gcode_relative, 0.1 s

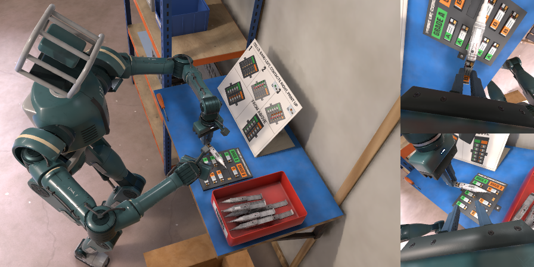R 513 49 135, 9 75 -66, 99 -12 0, 36. L 483 190 83, 0 0 -100, -63 -78 0, 15. Base. Camera 705 -771 1378, -16 60 -79, 94 32 6

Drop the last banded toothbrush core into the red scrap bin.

T1 G91 G1 X-0.1 Y0.8 Z-0.3
T2 G91 G1 X3.3 Y-2.2 Z1.1 A0.0 B0.0 C-3.7 S0.5
